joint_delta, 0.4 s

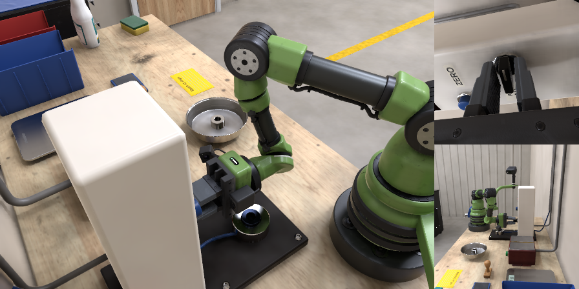R joints 11 73 128 -13 -127 -63, 324 87 130, 71 71 0, 0 0 -100, 20. Camera 198 408 580, 17 -71 -69, -98 -20 -4

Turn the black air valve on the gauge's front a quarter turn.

R521503511477500484512
